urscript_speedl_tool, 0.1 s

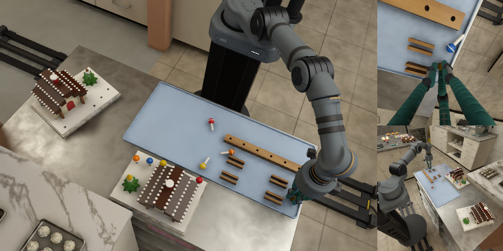R 434 986 341, 0 100 0, 81 0 58, 16. Base. Camera 1008, 7 85 52, 100 -8 0

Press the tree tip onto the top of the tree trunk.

speedl(in_tool([0.012, 0.002, -0.113, 0.00, 0.00, 0.00]), a=5)
rq_move(231)
set_base([0.000, 0.000, 0.00])
